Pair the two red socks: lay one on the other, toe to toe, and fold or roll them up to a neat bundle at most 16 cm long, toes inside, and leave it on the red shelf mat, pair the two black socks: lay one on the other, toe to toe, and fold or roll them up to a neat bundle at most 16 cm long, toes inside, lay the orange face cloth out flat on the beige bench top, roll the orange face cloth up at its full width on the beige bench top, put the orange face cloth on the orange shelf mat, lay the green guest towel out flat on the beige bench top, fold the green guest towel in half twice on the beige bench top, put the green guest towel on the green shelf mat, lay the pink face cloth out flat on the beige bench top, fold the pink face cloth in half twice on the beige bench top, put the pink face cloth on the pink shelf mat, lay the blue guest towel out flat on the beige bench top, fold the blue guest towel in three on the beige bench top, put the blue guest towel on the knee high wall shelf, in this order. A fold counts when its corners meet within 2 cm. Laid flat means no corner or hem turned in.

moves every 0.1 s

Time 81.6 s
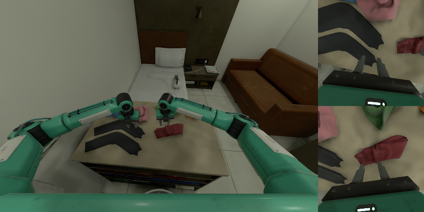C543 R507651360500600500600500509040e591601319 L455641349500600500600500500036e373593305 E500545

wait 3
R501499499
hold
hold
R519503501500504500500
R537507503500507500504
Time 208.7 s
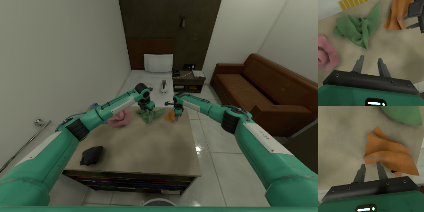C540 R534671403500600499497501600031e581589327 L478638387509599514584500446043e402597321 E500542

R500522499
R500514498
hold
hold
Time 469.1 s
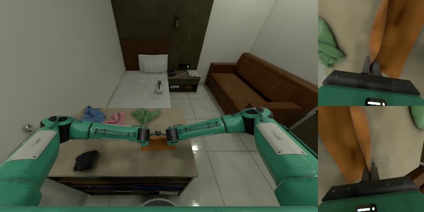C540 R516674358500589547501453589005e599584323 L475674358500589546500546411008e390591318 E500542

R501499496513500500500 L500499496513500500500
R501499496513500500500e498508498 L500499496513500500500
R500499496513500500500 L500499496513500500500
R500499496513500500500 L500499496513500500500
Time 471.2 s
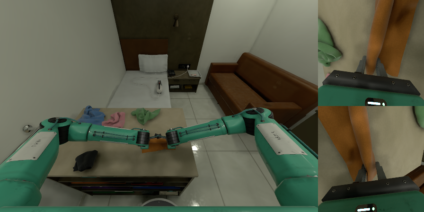C540 R516674353500591542501458591029e599584323 L475674353500591542500542409029e389592317 E500542

R500499495483500500507 L500499495483500500507
R500499495483500500500 L500499495482500500500
R500499495483500500503 L500499494482500500503
R500499495484500500500 L500498496484500500500
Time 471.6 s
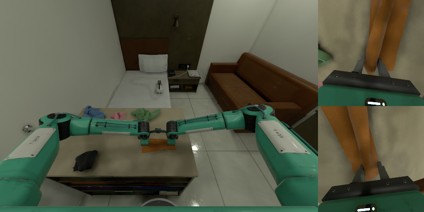C540 R516674351501599517501483599039e599581324 L475674351500599517500517401039e390588320 E500542

R500499496485500500503e494496503 L500498497486500500503
R500498497486500500500e494497503 L501499497486500500500
R500498498488500500500e494500503 L500499497487500500500
R500501498492500500500 L500501497492500500500
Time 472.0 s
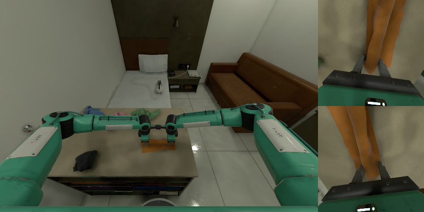C540 R516674350500600499501501600042e597580325 L475674350500600499500499400042e393587321 E500542

R500501499 L500501499
R500496499 L500495499
R500489499500500500504 L500488499500500500504
R500484501 L500484501
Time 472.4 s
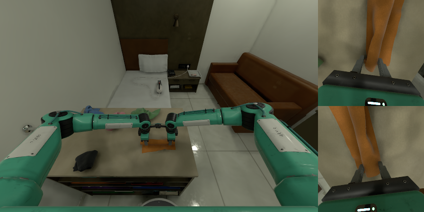C541 R516672350500600496501504600045e597579325 L475672350500600497500497400043e393587321 E500542

R500484504 L500484504
R500490510 L500490511
R500496515 L500496515
R500499511 L500499511
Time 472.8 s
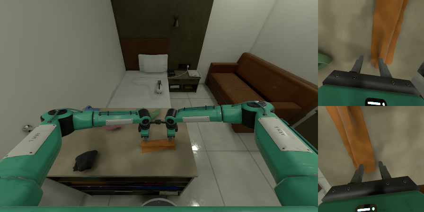C541 R516667355500600496501504600046e596577326 L475667355500600496500496400046e393585322 E500542

Le504497502
hold
hold
R501500499
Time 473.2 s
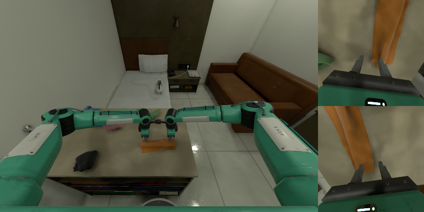C540 R516668356500600496501504600046e596577326 L475668355500600496500496400046e394584323 E500542

hold
R499501492500500500534 L502501491500500500524
R497504478 L504505475
R497507476 L504508471
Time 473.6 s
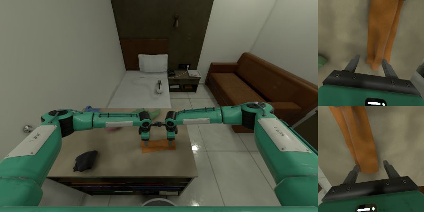C541 R516669351500600496501504600076e597578325 L476669351500600496500496400070e393585321 E500542

R498508486 L502509483
R499509496 L500509496
R500510500 L500510500
R501510500e497504501 L500510499
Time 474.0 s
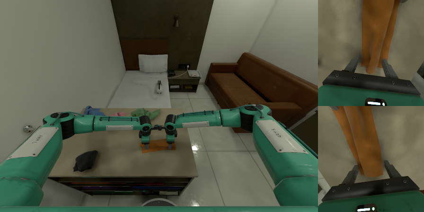C541 R515674348500600496501504600080e596581325 L477674347500600496500496400070e393588321 E500542

R501510499e497504501 L500509499e504504501
R500507500500500500492 L500507500500500500493
R500503502 L501502502499500500500
R500501503500500500486 L500501502499500500493
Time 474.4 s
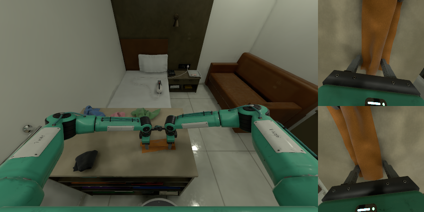C540 R515676350500600496501504600065e595581325 L477676348500600495500495400056e394589321 E500542

R500499503 L500499503
R500499503499500500490 L499499503499500500490
R500499504499500500492 L500499503499500500492
R500499503499500500492 L500499504499500500496
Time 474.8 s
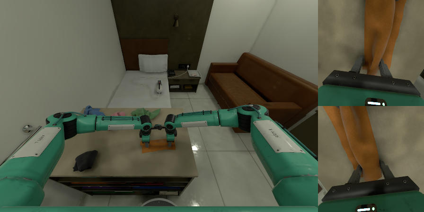C541 R515676351500600495501505600057e595582325 L477676349500600494500494400045e395589321 E500542

R500499503499500500492 L500499504499500500495
R500499504499500500490 L500499504499500500493
R500499504499500500490 L500499503499500500494
R500499503499500500490 L500499503499500500495
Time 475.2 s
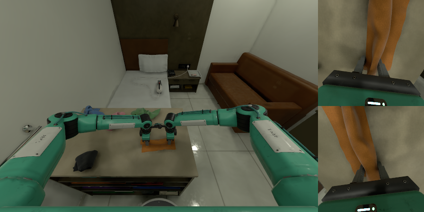C541 R515676353500600493501507600033e594582325 L476676351500600492500492400037e396589322 E500542

R500499503498500500500 L500499504499500500495
R500499503501500500500 L500499503501500500496
R500500502506500500500 L500499501506500500500
R501500500509500500503 L500500500509500500500
